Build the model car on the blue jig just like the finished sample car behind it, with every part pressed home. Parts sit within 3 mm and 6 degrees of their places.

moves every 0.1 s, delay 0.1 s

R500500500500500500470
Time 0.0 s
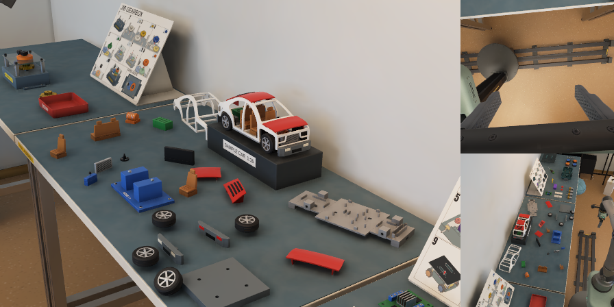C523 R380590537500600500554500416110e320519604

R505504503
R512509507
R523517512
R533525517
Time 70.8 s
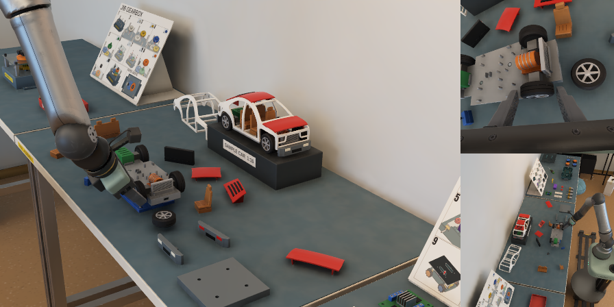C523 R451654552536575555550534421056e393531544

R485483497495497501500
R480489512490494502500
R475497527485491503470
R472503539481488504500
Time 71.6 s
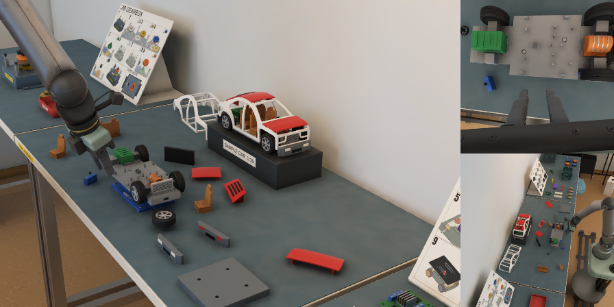C523 R432650571518594529568509427026e368521555

R475506541484486508500
R478505534486489507500
R484504526489492506500
R489502518493494504500
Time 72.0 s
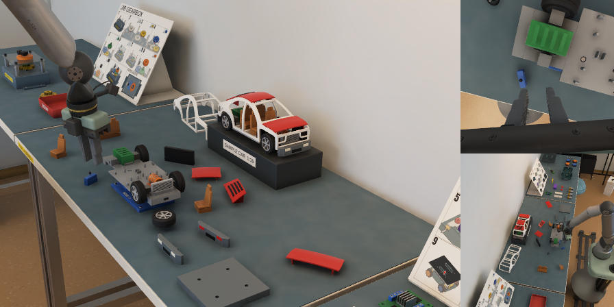C523 R421652589505600507581500442026e367522566

R494501510496497503500
hold
hold
hold
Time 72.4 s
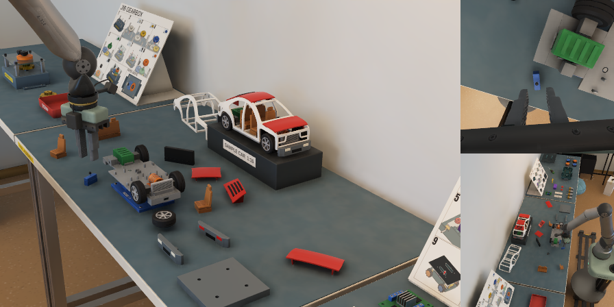C523 R418653594500600499584500446026e367523571

R499501500
R499506500
R500515500500499500500
R500521500
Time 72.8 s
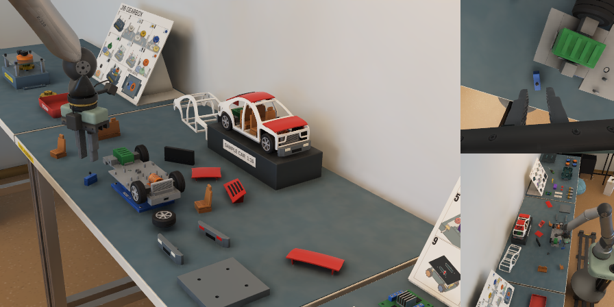C523 R418654594500600500584500446026e368523571

R500523500
R500520500
R500515500
R500510500
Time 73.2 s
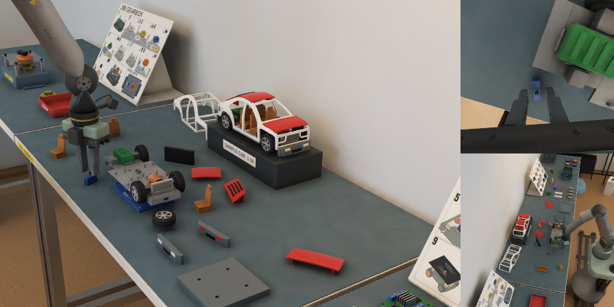C523 R418664594500600499585500447026e375527577

R500506500
R500504500
hold
hold
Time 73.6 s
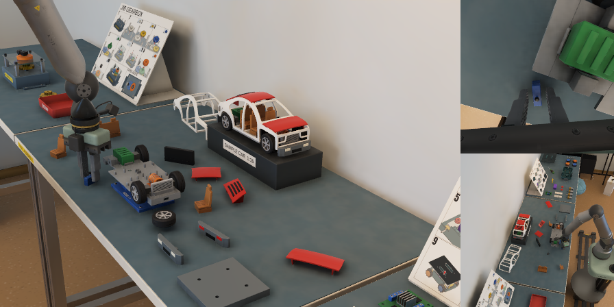C523 R418667594500600500585500447026e378529578

R500500500500500500474
hold
hold
hold
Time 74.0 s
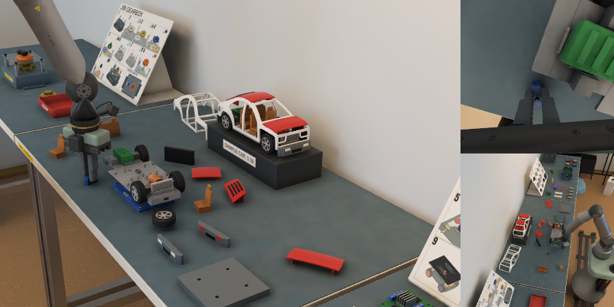C523 R418667594500600500585500447011e378529578

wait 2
R500489500
R502475499500498500500
R508461495500492500500
R517453491500485500500
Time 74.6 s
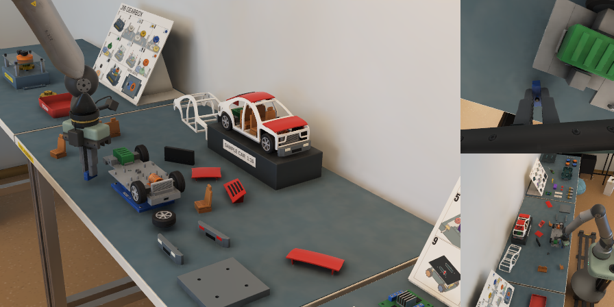C523 R418659593500600500586500449011e371524572

R528452485500476500500
R537459480500468500500
R541470478499463500500
R542481477499462500500
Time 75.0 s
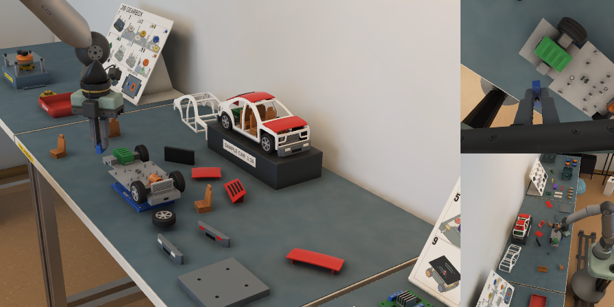C523 R429642588500600500598500480011e367522564

R542495477500463500500e524507504
R540507478500465500500
R532518483499471499500
R523526488500479499500
